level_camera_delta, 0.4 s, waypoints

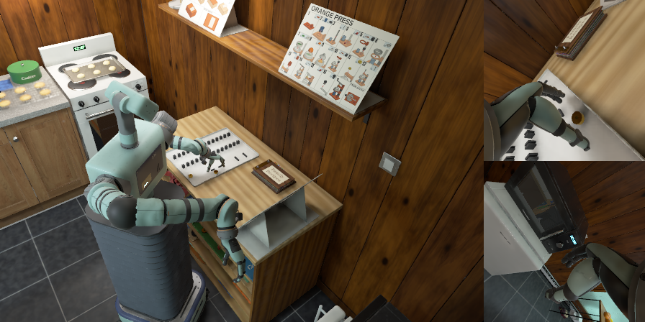R -3 993 627, -23 95 -18, 59 -1 -81, 55, tips 13 6 105, 18 73 105, 4 74 106. L -104 1344 1498, 0 100 0, -87 0 -49, 81, tips 14 8 104, 19 -87 105, 5 -82 106. Base. Camera 1391, 2 65 76, 100 -3 0

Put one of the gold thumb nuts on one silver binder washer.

R500500500500500500501t500500500i500500500m500500500 L499505500500500500490t499492501i501507501m500505500 B500500500
